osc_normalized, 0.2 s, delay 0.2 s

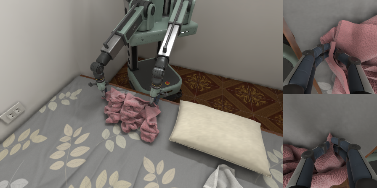R 334 -579 28, 0 0 -100, -97 22 0, 0, tips 0 -6 147, 12 10 148, -12 10 148. L 545 -289 37, 8 -7 -99, 51 -85 10, 1, tips 0 12 148, 12 -6 149, -12 -6 148. Camera 1068 -612 775, -63 28 -73, 39 92 1

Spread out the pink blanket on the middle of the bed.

[-0.009, -0.006, 0.050, 0.000, 0.000, 0.000, 1.00, 0.000, 0.000, 0.000, 0.000, 0.000, 0.000, 0.000, 0.000, 0.000, 0.005, 0.009, 0.046, 0.000, 0.000, 0.000, 1.00, 0.000, 0.000, 0.000, 0.000, 0.000, 0.000, 0.000, 0.000, 0.000]
